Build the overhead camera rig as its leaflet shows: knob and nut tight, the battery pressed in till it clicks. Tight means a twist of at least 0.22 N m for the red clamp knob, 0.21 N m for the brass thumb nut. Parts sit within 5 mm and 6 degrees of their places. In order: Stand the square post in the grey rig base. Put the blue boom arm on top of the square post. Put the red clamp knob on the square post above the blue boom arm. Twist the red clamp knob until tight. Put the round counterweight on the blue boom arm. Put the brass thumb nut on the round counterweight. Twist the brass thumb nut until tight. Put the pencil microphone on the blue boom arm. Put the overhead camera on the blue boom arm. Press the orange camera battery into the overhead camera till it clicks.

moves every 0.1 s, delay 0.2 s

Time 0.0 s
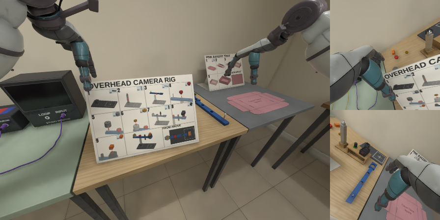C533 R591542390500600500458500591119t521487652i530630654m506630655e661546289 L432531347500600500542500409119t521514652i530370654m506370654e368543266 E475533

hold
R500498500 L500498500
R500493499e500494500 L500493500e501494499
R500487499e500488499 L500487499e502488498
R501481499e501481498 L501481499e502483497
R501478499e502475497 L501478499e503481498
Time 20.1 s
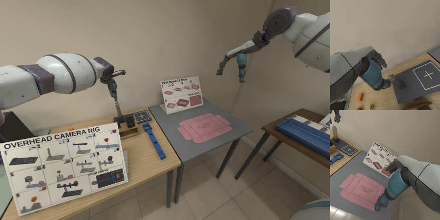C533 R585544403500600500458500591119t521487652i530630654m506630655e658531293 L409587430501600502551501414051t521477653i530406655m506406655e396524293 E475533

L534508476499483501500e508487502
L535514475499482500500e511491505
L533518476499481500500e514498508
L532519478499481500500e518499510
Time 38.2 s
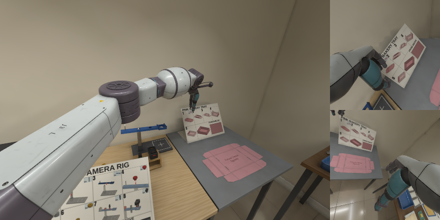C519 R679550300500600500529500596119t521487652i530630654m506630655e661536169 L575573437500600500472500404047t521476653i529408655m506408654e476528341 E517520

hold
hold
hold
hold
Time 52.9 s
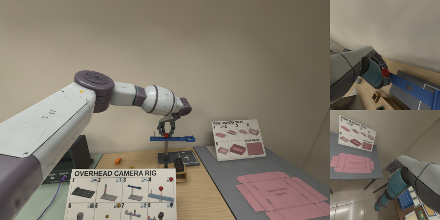C517 R687551275500600500541500591119t521487652i530630654m506630655e652537148 L502599428498600499574501432030t524468653i530417655m506417654e427514348 E525517

L501500498500552498500e444509488
L501500499499549498500
L500500499499546498500e458514489
L500500499499541498500
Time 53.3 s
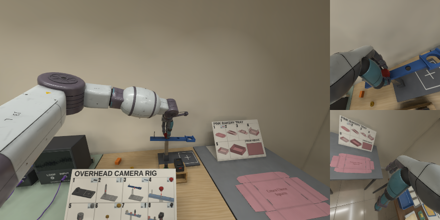C517 R687551275500600500541500591119t521487652i530630654m506630655e652537148 L502599427497600499506500400030t523468653i530417655m506417655e406517344 E525517

L500500499500536498500e475513493
L500500500499533498500
L499500500499532498500
L500501500499531498500e491526502
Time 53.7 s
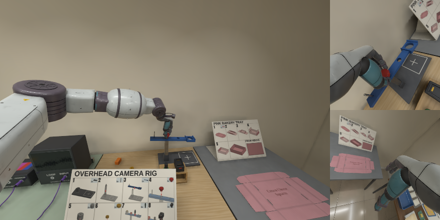C517 R687551275500600500541500591119t521487652i530630654m506630655e652537148 L502599427497600500450499413030t523468653i530418655m506417654e396522341 E525517

Re500501500 L500501500499531499500e494537504
L500500500499532499500t500484496i499512497e501545508
L499500501499534499500e507548509
L500501501499536499500e517545511
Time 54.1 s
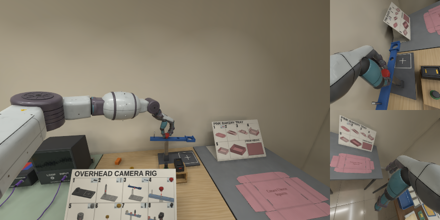C517 R687551275500600500541500591119t521487652i530630654m506630655e652537148 L502599426498600500416498445030t523468653i530418655m506417654e393536343 E525517

L500501500498533500500e524538511
L500501500498519500500
L501501500499506500500
hold
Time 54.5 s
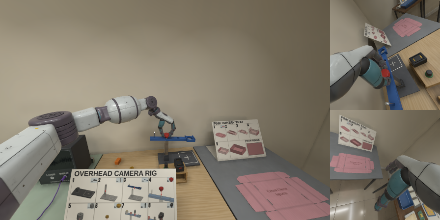C517 R687551275500600500541500591119t521487652i530630654m506630655e652537148 L501599426499600500400499490030t523468653i529418655m506418654e400551346 E525517

hold
hold
Lt499489498i500507498m500503499
L500501501t500498500i500502500m500501500
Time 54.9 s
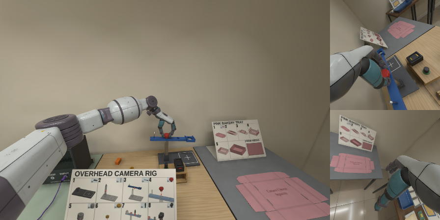C517 R687551275500600500541500591119t521487652i530630654m506630655e652537148 L502599426499600500400499492030t523468653i529418655m506418654e400551347 E525517

L501500501500498500500t500501500i500499500m500499500
L502500500500492500500
L502500500500480500500i500499500m500498500e485489494
L501500500501470500500t500499500i500498500
L501499499501465500500t501502500i500496500m500496500
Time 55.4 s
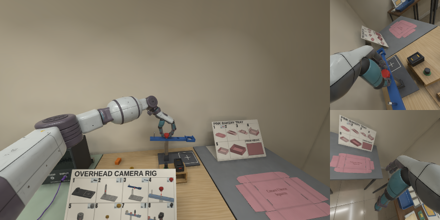C517 R687551275500600500541500591119t521487652i530630654m506630655e652537148 L502599427499600499402498483034t522472653i529417655m506417654e397549345 E525517

L502499499501464500500t501505500i500491500m500494500
L501499501501464500500t500506500i500494500e492483495
L501501501501465500500t499503500e497480497
L500500501502464500500t499499500
